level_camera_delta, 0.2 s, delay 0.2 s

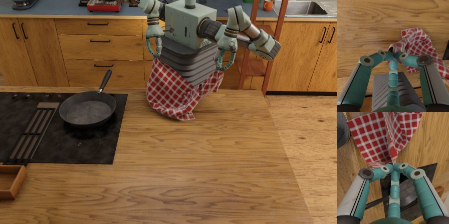R -54 735 1415, 12 91 -40, -54 -28 -80, 0, tips 0 -8 147, 8 5 148, -1 7 145. L 247 712 1246, -21 95 -22, -81 -29 -50, 2, tips 0 12 145, 8 -2 145, -6 -2 146. Camera 980, 0 62 79, 100 -1 0

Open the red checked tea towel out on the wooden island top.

R497494503500501501548t500533475i460477458m532475463 L513498505499503500537t500472480i465519465m536519463
